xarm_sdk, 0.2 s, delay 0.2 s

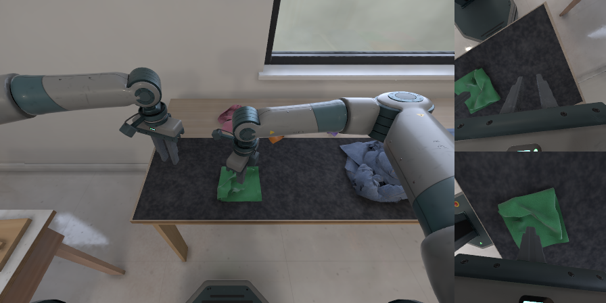R 501 -48 56, 0 0 -100, 87 -50 0, 0. L 530 191 140, 0 0 -100, 34 94 0, 30. Base. Head 0 49. Camera 134 1 631, 66 0 -75, 0 -100 0
right.set_servo_cartesian([500.6, -47.7, 56.3, -179.9, 0.0, 60.3])
right.set_gripper_position(0)
left.set_servo_cartesian([530.3, 191.1, 140.2, 179.9, -0.2, 160.2])
left.set_gripper_position(199)
base.move(0.0, 0.0, 0.0)
head.move(0.0, 48.8)

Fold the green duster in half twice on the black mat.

right.set_servo_cartesian([499.8, -45.3, 19.4, -180.0, -0.2, 60.3])
left.set_servo_cartesian([530.5, 191.1, 140.2, 179.9, -0.2, 160.2])
